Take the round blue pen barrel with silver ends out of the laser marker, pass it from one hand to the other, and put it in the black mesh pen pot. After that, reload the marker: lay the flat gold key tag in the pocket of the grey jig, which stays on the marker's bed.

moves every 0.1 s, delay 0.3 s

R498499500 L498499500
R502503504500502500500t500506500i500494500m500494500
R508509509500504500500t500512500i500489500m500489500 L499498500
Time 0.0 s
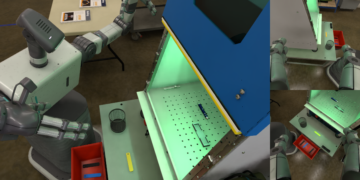C547 R454604320548572550580488441126t500425646i512574647m488574647e374639274 L502604460523556420404502474126t500575645i512426647m488426647e478659537

R514515514500506500500t500511500i500489500m500489500 L499498500
R518518518501507500500t500506501i500499500m500499500
R521522522501509500500t500513503i500490502m500490502
R524526524501510500500t500499499i500497499m500497499
R526529527501511500500t500499498i500498499m500498499
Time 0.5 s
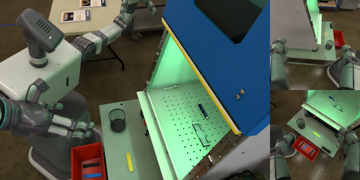C547 R458609323551572548576489436111t500435646i512564647m488564647e375640274 L502604460523556420404502474126t500575645i512426647m488426647e478659537

R528530528501512500500t500497498i500502499m500502499
R528531529500512500500t500514501i500490501m500490501e517501504
R527530528500512500500t500501500i500500499m500500499e517500504
R527529527501512500500i500501499m500501499e521499506
R528529527501511500500e525499508
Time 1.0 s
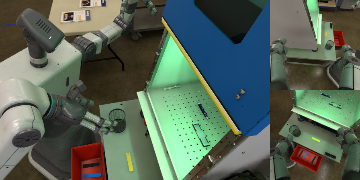C547 R472624337558572538563490423105t500438646i512560647m488560647e380643274 L502604460523556420404502474126t500575645i512426647m488426647e478659537

R530528527501511500500i500503500m500503500
R532527527501511500500
R534525525500510499500
R537523524500508499500
R538520521500507500500
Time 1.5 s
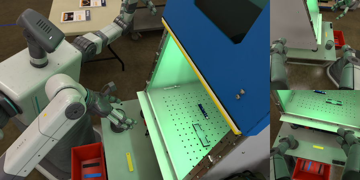C547 R491642353565572524543492410103t500439646i512560646m488560646e393642278 L502604460523556420404502474126t500575645i512426647m488426647e478659537

R541518519501506500500
R543516518501505499500
R544513516500504499500
R546510514
R547507512500501500500
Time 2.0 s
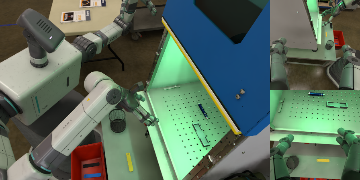C547 R513655365567572516530493405104t500439646i512560647m488560647e412641289 L502604460523556420404502473126t500575645i512426647m488426647e478659537

R547506510
R548505510
R544504509
R539503509
R534503507
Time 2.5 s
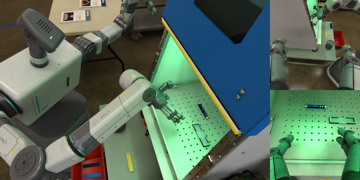C547 R540660372567573513527493404104t500439646i512560647m488560647e428642305 L502604460523556420404502473126t500575645i512426647m488426647e478659537

R527502505
R521500503
R516500503
R509499502
R503499500
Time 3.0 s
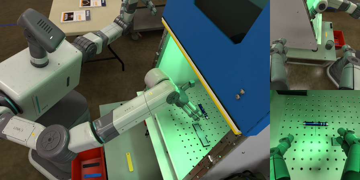C547 R559663377567573514527493404104t500439646i512560647m488560647e439643322 L502604460523556420404502473126t500575645i512426647m488426647e478659537

R499498499
hold
hold
hold
R498498500
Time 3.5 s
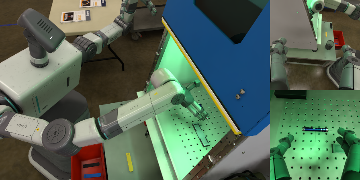C547 R563664377568572514527493404104t500439646i512560647m488560647e441643328 L502604460523556420404502474126t500575645i512426647m488426647e478659537

R497496500
hold
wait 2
R505503501500500499500
R511507502500499498500
R514509503501499498500
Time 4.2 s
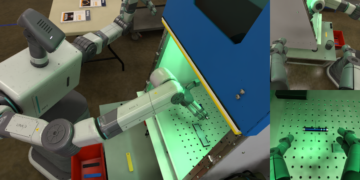C547 R563663378568572514527493404104t500439646i512560647m488560647e441642328 L502604460523556420404502474126t500575645i512426647m488426647e478659537

R514509503501499498500
R510508503500499498500
R506507502
R504506500
R502506500500500499500
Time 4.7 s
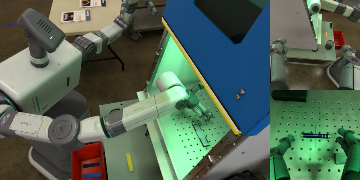C547 R570668379569570515528493404104t500439646i512560647m488560647e443645334 L502604460523556420404502474126t500575645i512426647m488426647e478659537

R500503500
hold
hold
hold
hold
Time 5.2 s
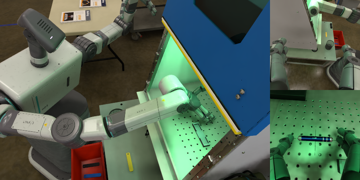C547 R572671380570569515528492404104t500439646i512560647m488560647e444647337 L502604460523556420404502474126t500575645i512426647m488426647e478659537

R498499499t500507500i500494500m500494500
R498500499t500513500i500489500m500489500
R498500500i500488500m500488500
Ri500495500m500495500
Rt500497500i500495500m500501500
Rt500494500i500499500m500497500
Rt500498500i500496500m500494500
